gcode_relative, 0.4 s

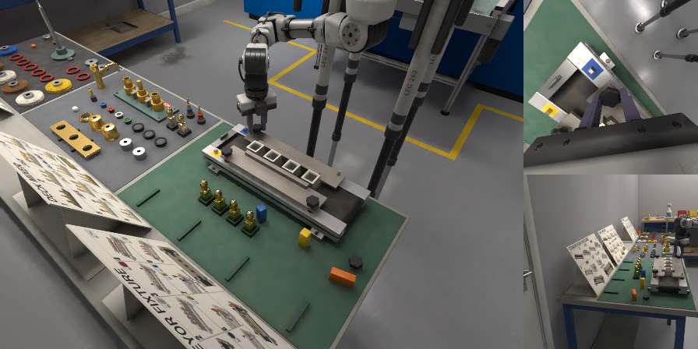R 511 -170 101, 0 0 -100, -87 49 0, 32. Base. Camera 1120 323 715, -54 -42 -73, -61 79 0

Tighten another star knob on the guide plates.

G91 G1 X0.0 Y0.0 Z0.0 A0.0 B0.0 C0.8 S47.3
